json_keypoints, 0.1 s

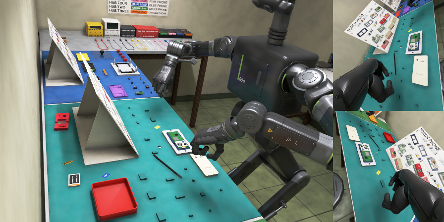R 328 -244 100, 0 0 -100, 76 65 0, 11, tips 17 28 107, 17 66 108, 6 43 74, -10 40 66, -21 39 59. L 378 216 109, 0 0 -100, -65 76 0, 4, tips 17 -33 107, 18 -61 108, 6 -43 74, -10 -40 66, -21 -39 59. Base. Camera 815 792 634, -39 -79 -47, -92 38 12
{"right": {"points": [328.2, -244.2, 219.5, 316.5, -254.5, 99.5, 340.2, -234.5, 99.5], "thumb": [17.4, 28.5, 106.7], "index": [17.3, 65.7, 108.3], "middle": [6.4, 43.3, 73.9], "ring": [-9.9, 40.0, 65.9], "little": [-21.3, 38.7, 59.5]}, "left": {"points": [378.2, 216.6, 229.3, 370.8, 225.2, 109.2, 386.1, 207.0, 109.3], "thumb": [17.5, -33.3, 106.6], "index": [17.9, -60.7, 108.1], "middle": [6.2, -43.4, 74.1], "ring": [-9.7, -40.0, 65.8], "little": [-21.5, -39.2, 59.4]}, "base": [0.0, 0.0, 0.000]}

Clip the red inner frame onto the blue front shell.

{"right": {"points": [328.2, -244.5, 219.4, 316.7, -254.6, 99.4, 340.2, -234.8, 99.4], "thumb": [17.3, 28.2, 106.8], "index": [17.3, 66.7, 110.3], "middle": [6.4, 43.3, 73.7], "ring": [-9.9, 40.1, 65.3], "little": [-21.2, 38.7, 59.5]}, "left": {"points": [378.0, 216.0, 229.0, 370.6, 224.5, 108.9, 385.9, 206.4, 109.0], "thumb": [17.5, -33.0, 106.5], "index": [17.3, -60.7, 108.0], "middle": [6.2, -43.4, 74.2], "ring": [-9.8, -40.3, 65.6], "little": [-21.4, -39.3, 58.8]}}
